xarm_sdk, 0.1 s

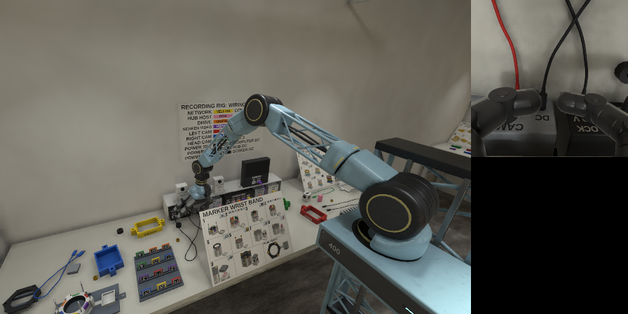R 301 -788 864, 7 -7 -100, 100 4 7, 15, tips 0 -20 158, 30 124 157, 0 18 160, -30 124 157. Base. Camera 649 215 1636, -45 -80 -39, -88 47 5
arm.set_servo_cartesian([301.2, -787.7, 864.1, 176.1, 4.0, 92.0])
arm.set_gripper_position(82)
arm.move_thumb(0.0, -20.3, 157.9)
arm.move_index(30.3, 124.4, 156.7)
arm.move_middle(0.0, 17.8, 160.2)
arm.move_ring(-30.3, 124.5, 156.5)
base.move(0.0, 0.0, 0.0)

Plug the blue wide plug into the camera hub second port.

arm.set_servo_cartesian([312.0, -787.0, 884.7, 175.6, 4.1, 88.9])
arm.set_gripper_position(83)
arm.move_thumb(0.0, -20.6, 157.7)
arm.move_index(30.3, 124.9, 156.5)
arm.move_middle(0.0, 18.5, 160.1)
arm.move_ring(-30.3, 125.3, 156.0)
